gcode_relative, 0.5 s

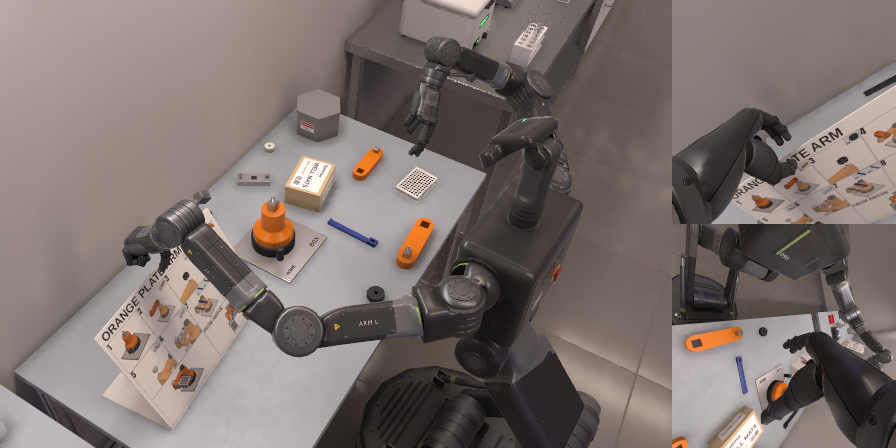R 389 -200 342, 35 16 -92, -64 76 -11, 96, tips 15 -12 123, 24 105 124, 6 106 125, -10 40 66, -22 39 60. L 623 488 292, 0 0 -100, -98 -18 0, 30, tips 15 -24 124, 24 -69 126, 6 -69 125, -10 -40 66, -22 -40 59. Base. Camera -180 1054 1423, 36 -59 -73, -81 -58 7

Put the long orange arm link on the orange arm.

T1 G91 G1 X-42.1 Y-6.0 Z18.7 A2.2 B11.2 C10.7 S96.0
